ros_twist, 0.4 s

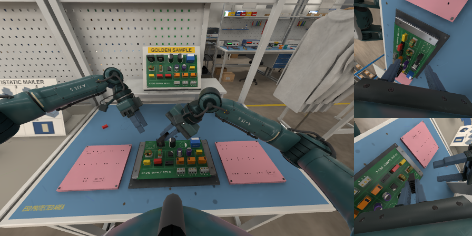R 422 31 150, 6 66 -75, 46 65 61, 12. L 474 127 148, -33 -43 -84, 92 7 -39, 62. Base. Camera 115 -3 479, 78 -2 -63, -3 -100 0

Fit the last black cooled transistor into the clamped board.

right_twist: {linear: {x: 0.043, y: 0.067, z: -0.026}, angular: {x: -0.54, y: 0.54, z: -0.75}}
right_gripper: {position: 0.000}
left_twist: {linear: {x: 0.122, y: 0.215, z: -0.071}, angular: {x: 0.87, y: 0.15, z: 1.58}}
left_gripper: {position: 0.062}
cmd_vel: {linear: {x: 0.000, y: 0.000}, angular: {z: 0.000}}
